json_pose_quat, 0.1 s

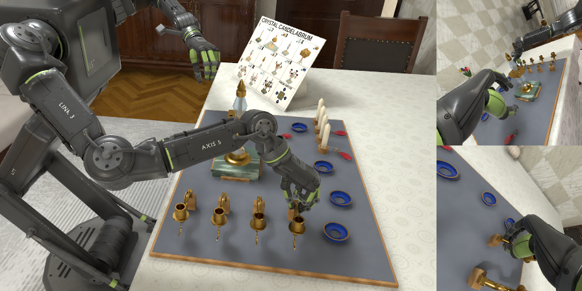R 650 -250 74, 0 -11 -99, 100 0 0, 3, tips 15 38 124, 23 57 125, 6 56 125, -10 42 56, -22 42 51. L 365 144 210, 20 -45 -87, -63 62 -47, 42, tips 15 -18 124, 24 -76 126, 7 -75 125, -10 -40 66, -22 -39 59. Base. Camera 549 -860 616, -11 83 -54, 99 14 1
{"right": {"position": [0.650, -0.250, 0.074], "rotation": [0.037, 0.706, 0.707, -0.038], "gripper": 0.003, "thumb": [0.015, 0.038, 0.124], "index": [0.023, 0.057, 0.125], "middle": [0.006, 0.056, 0.125], "ring": [-0.010, 0.042, 0.056], "little": [-0.022, 0.042, 0.051]}, "left": {"position": [0.365, 0.144, 0.210], "rotation": [0.014, -0.352, 0.901, -0.253], "gripper": 0.042, "thumb": [0.015, -0.018, 0.124], "index": [0.024, -0.076, 0.126], "middle": [0.007, -0.075, 0.125], "ring": [-0.010, -0.040, 0.066], "little": [-0.022, -0.039, 0.059]}, "base": [0.000, 0.000, 0.000]}

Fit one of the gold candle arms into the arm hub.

{"right": {"position": [0.650, -0.251, 0.078], "rotation": [0.037, 0.706, 0.706, -0.038], "gripper": 0.000, "thumb": [0.018, 0.063, 0.113], "index": [0.021, 0.043, 0.120], "middle": [0.005, 0.043, 0.118], "little": [-0.021, 0.041, 0.051]}, "left": {"position": [0.365, 0.143, 0.210], "thumb": [0.015, -0.019, 0.124], "index": [0.024, -0.075, 0.126], "ring": [-0.010, -0.040, 0.065], "little": [-0.021, -0.040, 0.059]}}
